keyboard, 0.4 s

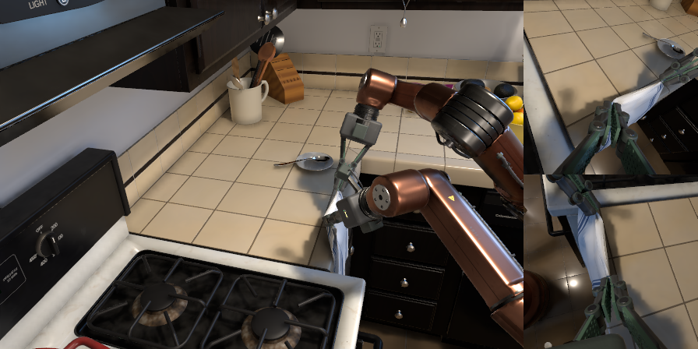R 178 618 956, -35 88 -32, -92 -25 31, 3. L 133 622 806, -34 69 64, 88 -1 47, 2. Camera 719, -3 52 85, 100 5 0

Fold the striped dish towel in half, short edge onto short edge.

R> a81 f38 w25 i3 l4 z3 L> a76 f40 w27 i4 q9 j3 x1
